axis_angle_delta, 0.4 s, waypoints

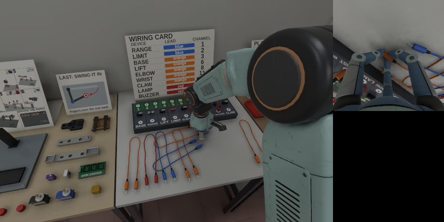R 453 -42 15, 4 -20 -98, -15 97 -21, 14, tips 0 -20 147, 11 4 146, -13 4 145. Base. Camera 62 195 598, 68 -13 -72, -19 -98 0

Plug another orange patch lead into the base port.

position: -0.2 -0.4 -0.2; rotation: -0.94 0.35 -0.06 0.2; gripper: 0.0; thumb: 0.0 0.1 -0.1; index: -1.0 -0.4 -0.4; middle: 0.9 -0.1 -0.4
